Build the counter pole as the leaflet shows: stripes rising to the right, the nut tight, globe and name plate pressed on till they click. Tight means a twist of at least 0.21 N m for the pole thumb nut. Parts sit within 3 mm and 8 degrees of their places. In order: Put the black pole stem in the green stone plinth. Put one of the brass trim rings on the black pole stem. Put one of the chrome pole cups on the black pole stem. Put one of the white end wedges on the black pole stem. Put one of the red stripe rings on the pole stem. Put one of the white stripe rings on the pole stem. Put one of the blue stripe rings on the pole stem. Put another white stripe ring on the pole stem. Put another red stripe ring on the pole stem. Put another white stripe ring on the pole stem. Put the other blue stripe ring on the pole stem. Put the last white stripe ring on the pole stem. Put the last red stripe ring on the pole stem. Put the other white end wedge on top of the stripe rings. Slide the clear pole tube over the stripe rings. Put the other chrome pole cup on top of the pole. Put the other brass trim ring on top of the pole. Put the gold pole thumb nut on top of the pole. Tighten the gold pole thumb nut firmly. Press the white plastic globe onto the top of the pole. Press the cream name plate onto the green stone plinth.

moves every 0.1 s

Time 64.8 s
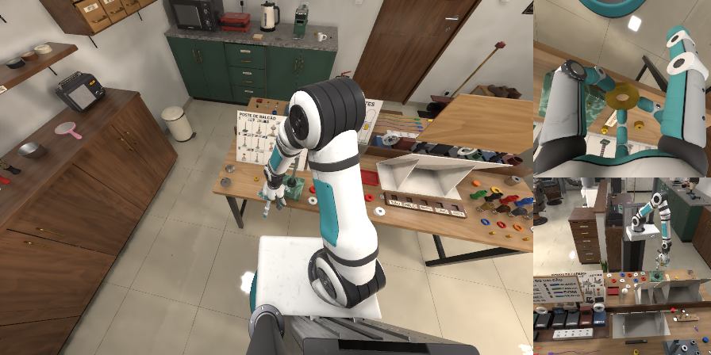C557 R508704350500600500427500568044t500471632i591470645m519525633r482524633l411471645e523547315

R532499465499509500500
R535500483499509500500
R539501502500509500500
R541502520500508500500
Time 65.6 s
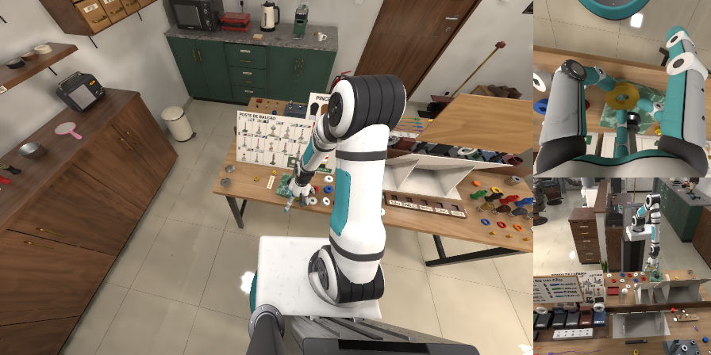C557 R538706357500600500445500584044t500471632i590470645m519525633r482524633l411471645e540548320

R514504510500502499500
R506503503
hold
R500499499501500500500
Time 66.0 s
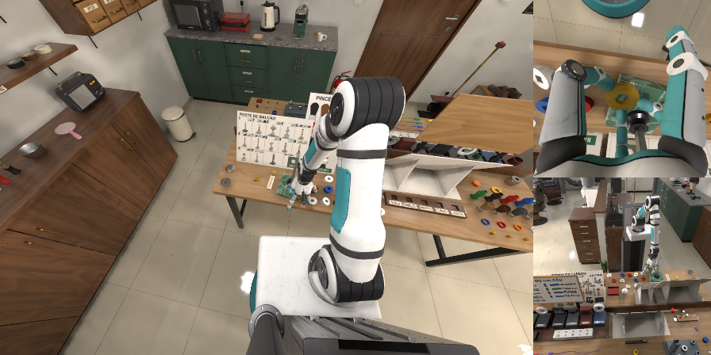C557 R540708359500600499446501584044t500471632i590470645m519525633r482524633l411471645e542550322

hold
hold
hold
R501501499
R501504499501500501500
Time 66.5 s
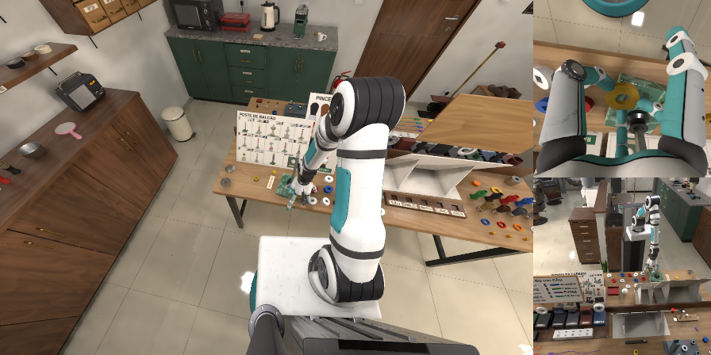C557 R540708359500600500446500584044t500471632i590470645m519525633r482524633l411471645e542550322

R501509499502501501500
R501511498503501501500
R501510497503500501500
R501506498502500501500t500505497m497495497r503495497
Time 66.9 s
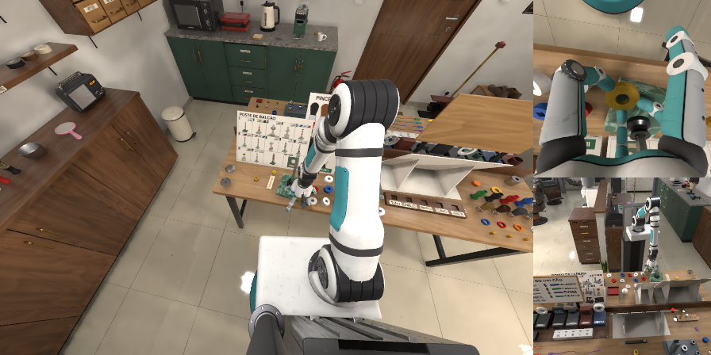C557 R540712359499600503446497584044t500471632i590470645m519525633r482524633l411471645e543553325

Rt500502499m499498499r501498499
Rt500499500m500501500r500501500
R500497500m500501500r500501500
R500495499t500499500m501501501r499501500
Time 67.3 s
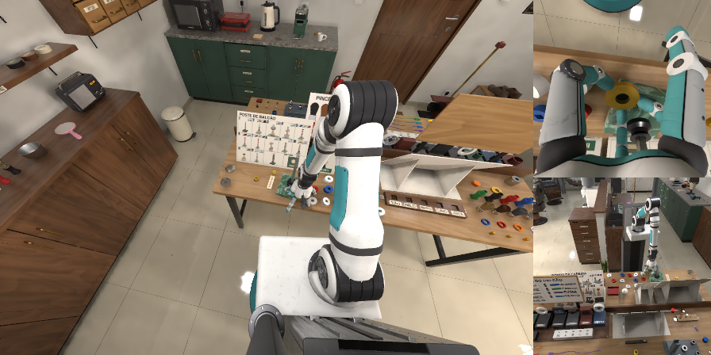C557 R540713359499600504447496584047t500469632i590470645m520525633r481525633l411471645e543553325

R501491499t500499500m501501502r499501501
R501488499t500497502i504499498m502503504r498503503l496499498
R501485499t500494506i513496492m503505507r497505506l486496492
R500484498t500493509i516495490m503506508r496506508l484495491
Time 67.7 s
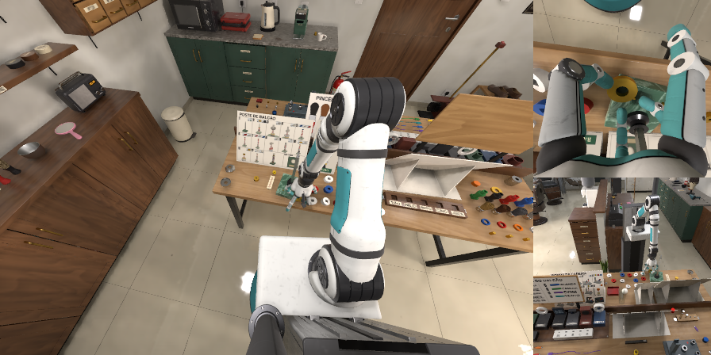C557 R540708359499600504446496584054t500466635i594469643m522528637r479528636l407470643e543550322

R500489499i515495490m502504505l485495490
R501496499i511496491r499502503l489496492
Ri507498494l492497493
hold
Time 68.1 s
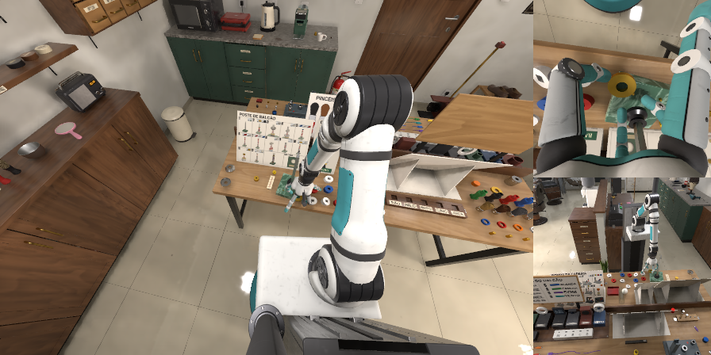C557 R540706359499600504446496584063t500461642i609464633m524532642r476532642l390464631e543548320

Rt500499500i504499496
Rt500492504i500500499m503505503r496505503l501501501
Rt500476508i491503507m513518507r487518507l509503507
Rt500463506i482506511m523532506r477532506l518506511
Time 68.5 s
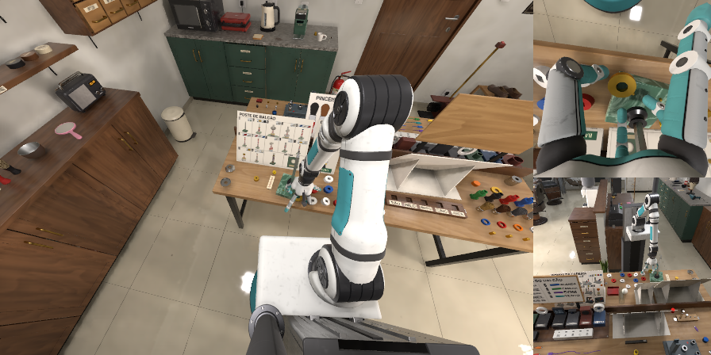C557 R540706359499600504447496584079t500452646i605466636m528538646r472538646l394466635e543548320

Rt500461501i481506510m523533501r476533501l520506511
Ri486505507m517524497r483524498
Rt500486498r491512497
Rt500492498
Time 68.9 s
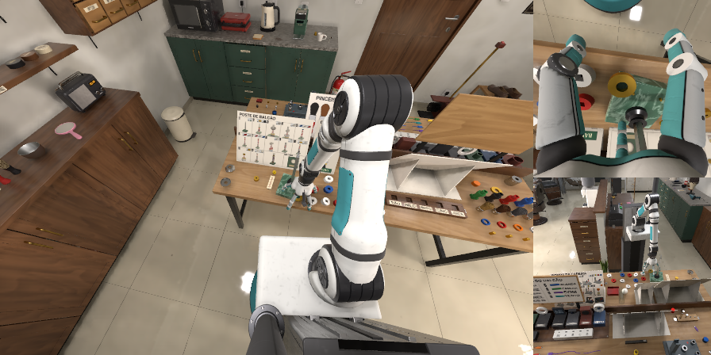C557 R540706359499600504447496584158t500413648i587472646m552571647r448571647l413472646e543548320

hold
Rt500499500i499500500
Rt500502500i498500500m500499500r501499500l502501501
R502499497t500503500
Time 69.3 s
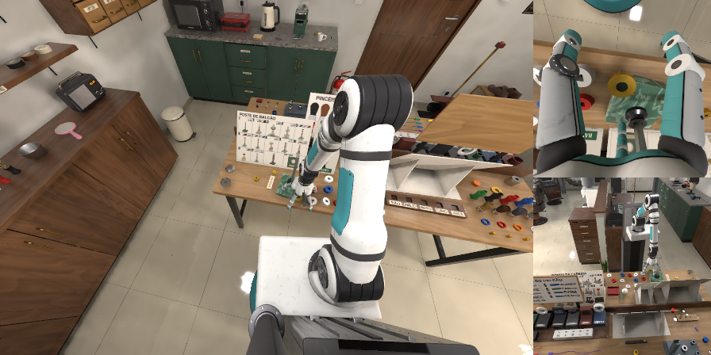C557 R540706359499600504447496584158t500410647i585472647m552572647r447572647l414472646e543548320

R503499495t500504500i497501500m498497500r502497500l504501500
R505499494499500500500t500505500i496501500m497496500r503497500l504502500
R506500492m497496500r503496500l504501500
R506500491t500503500i497501500m497496500r503496500l504501500
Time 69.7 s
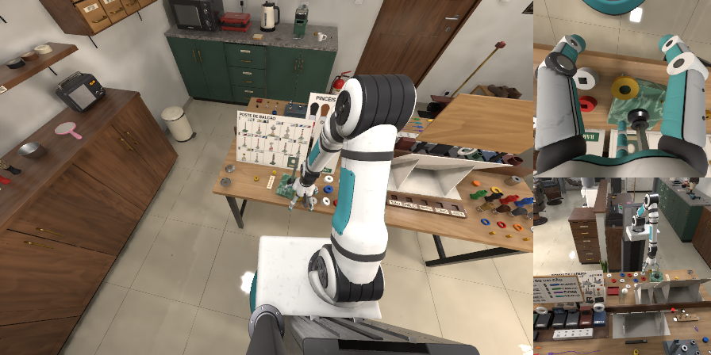C557 R542706357499600503447497584152t500416647i581474647m550568647r451568647l419474647e544547319

R505500491499500500500t500505500i495502500m497496500r502496500l506502500
R505499491t500508500i492503500r502497500l508503500
R506499491499500499500t500510500i490503500m496495500r503495500l510503500
R506500491499500499500t500508500i491503500m497497500r505493500l508503500
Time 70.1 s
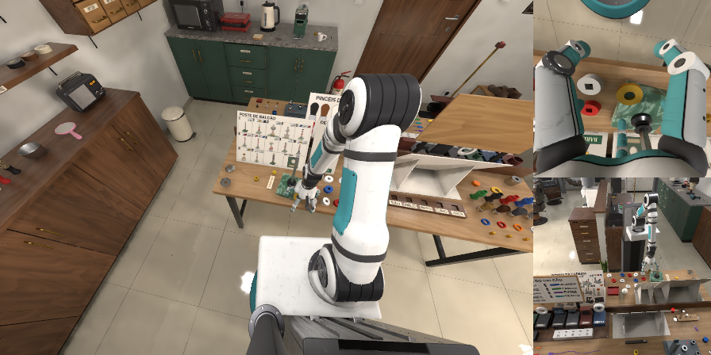C557 R544706353499600502447498585139t500424647i572476647m546563647r454563647l428477647e545547319

R506500491t500506500i491503500m496495500r506492500l509503500
R506500491499500500500t500505500i497501500m495494500r506492500l503501500
R505499493t500506500i497501500m494492500r502497500l503501500
R503499495t500506500i497501500m498496500r502497500l503501500
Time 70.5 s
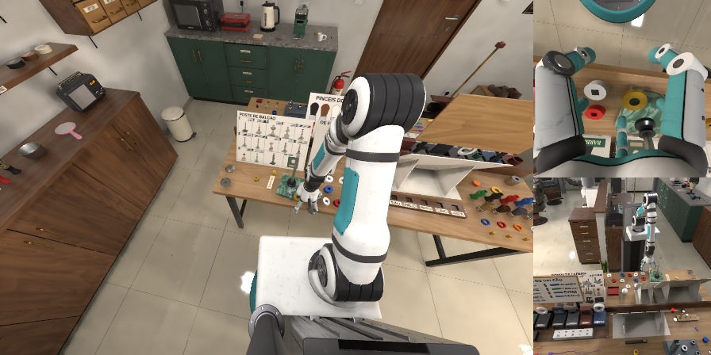C557 R546706350499600500446499584121t500432647i565479647m540556647r460555647l435479647e546546318

R502500496t500500499m498496500r502498500
Rt500500499i497501500l503501500
R501499499t500501500m498498500
Ri496501500m497497500r503496500l504501500
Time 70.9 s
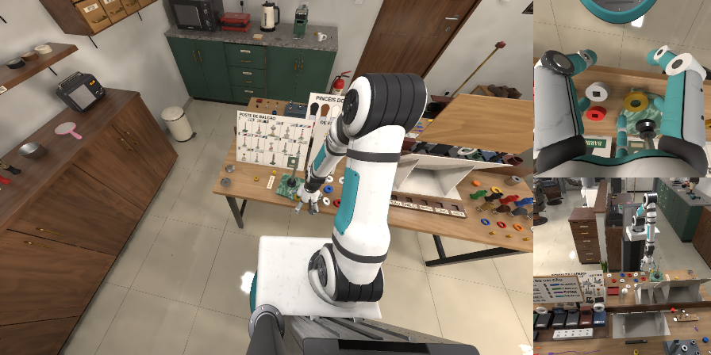C557 R546706349500600500446499584115t500434646i562480647m539553647r462553647l438480647e546546318

Rt500500501i500500499m499500500r500499500l500500499
Rt500501500i498501500m498498500r501498500l502501500
Ri501500500m501501500r499501500l499500500
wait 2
R501502499
R501505500499500500500
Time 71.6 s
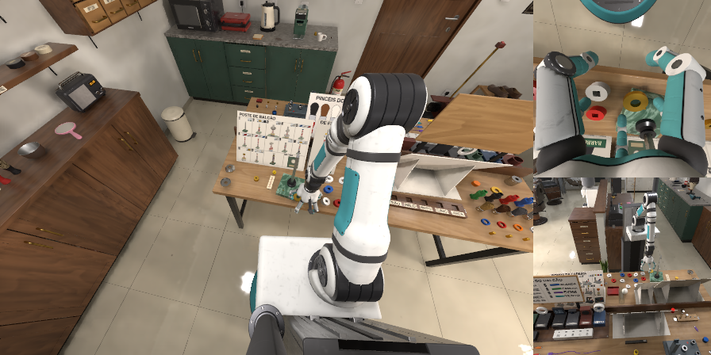C557 R546706349500600500446499584112t500436647i561480647m538552647r462552647l439480647e546547318

R501508500
R501510500
R501508500
R501505499500500499500
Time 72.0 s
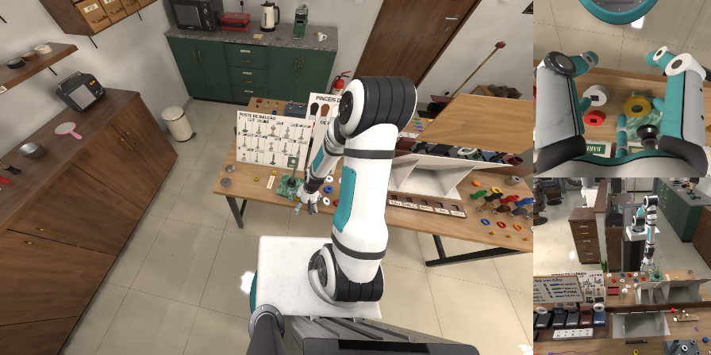C557 R546710349500600499446500584113t500436647i561480647m538552647r462552647l439480647e546550322

R500502499
hold
hold
Rt500501500i499500500m499499500r501499500l501500500
Rt500505500i496501500m497496500r503497500l504501500
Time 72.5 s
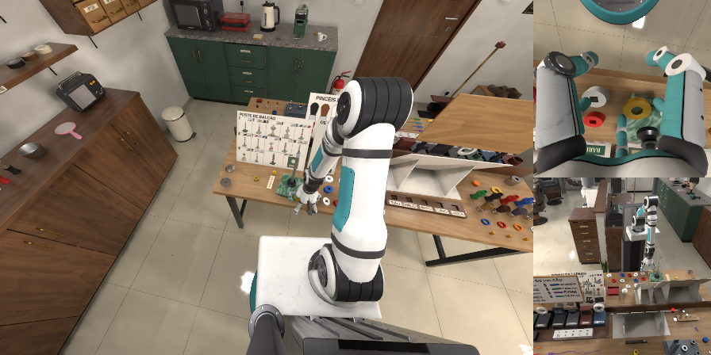C557 R546711350501600499446501584112t500436647i561480647m538552647r462552647l439480647e546550323

hold
Ri496501500r502497500l504501500
Rt500501500m498498500r501498500l503501500
Rt500505499i492503499m495493499r505492499l509503499
Rt500501500i499500500m500499500r500499500l501500500
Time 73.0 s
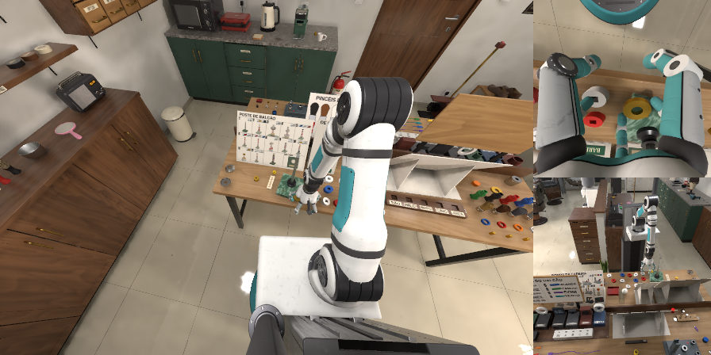C557 R546711350501600499446501584100t500441646i555482647m534547647r466547647l445482647e546550323

Ri501500500
Rr498503500
Rt500499500
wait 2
Rt500503500i497501500m498498500r502497500l503501500
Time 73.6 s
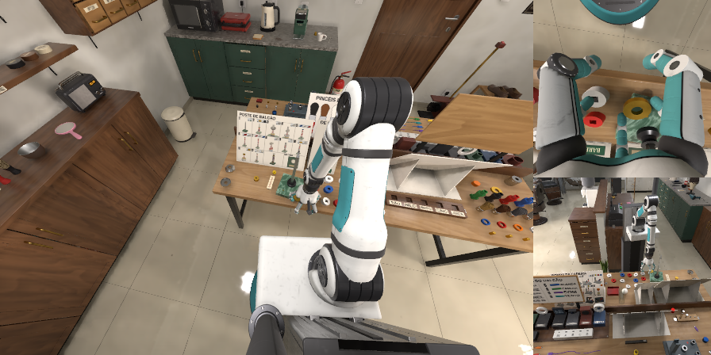C557 R546711349501600499446501584101t500441646i556482647m535547647r465548647l444482647e546550323

Ri496501500m497496500r503496500l504502500
Rt500501500i499500500m499499500r501499500l501501500
Rt500501500i499501500m499499500r501499500l501501500
Rt500505499i494502499m496495499r504495499l506502499
R501499500t500501500i499500500m499499500r501499500l501500500
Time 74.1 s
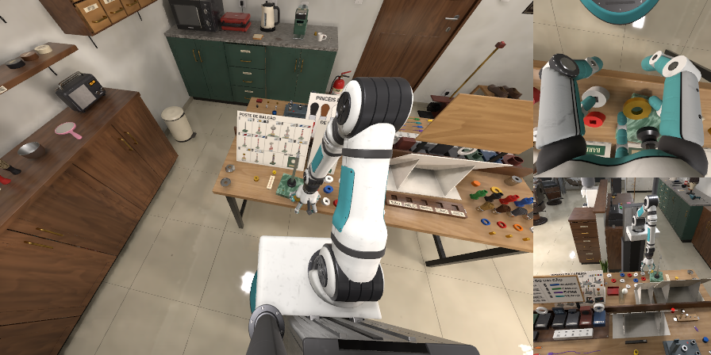C557 R546711349501600499446501584094t500445646i553483647m532544647r468544646l448483647e546550323

Rt500504500i497501500m498497500r502497500l504501500
Rt500502500i497501500m498498500r502498500l503501500
Rt500506500i492503499m494493499r505493499l508502499
Rt500506499i491503498m493492498r506492498l509503498
